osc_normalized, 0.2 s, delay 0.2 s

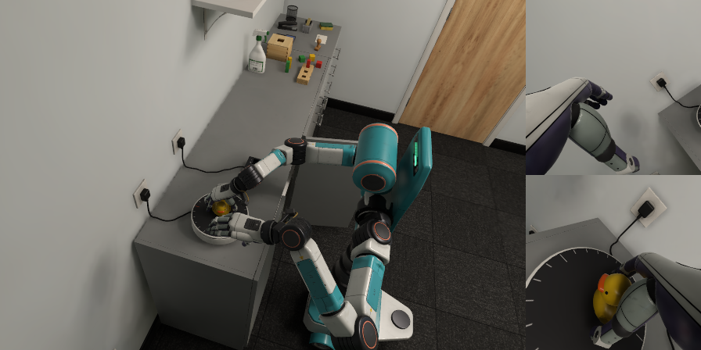R 608 147 943, 0 0 -100, 98 20 0, 86, tips 15 -3 122, 24 97 121, 7 98 123, -8 30 75, -18 31 66. L 486 397 1199, 48 -1 -88, -88 0 -48, 93, tips 15 10 122, 21 -103 119, 4 -105 123, -13 -106 119, -28 -102 98. Camera 303 941 2086, 13 -66 -74, -95 -28 9

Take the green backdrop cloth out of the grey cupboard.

[0.003, 0.001, 0.015, 0.000, 0.000, 0.000, -0.84, 0.000, 0.000, 0.000, 0.000, 0.000, 0.000, 0.000, 0.000, 0.000, 0.000, 0.000, 0.000, 0.000, 0.000, 0.000, -0.003, 0.002, 0.015, 0.000, 0.000, 0.000, -1.00, 0.000, 0.000, 0.000, 0.000, 0.000, 0.000, 0.000, 0.000, 0.000, 0.000, 0.000, 0.000, 0.000, 0.000, 0.000]
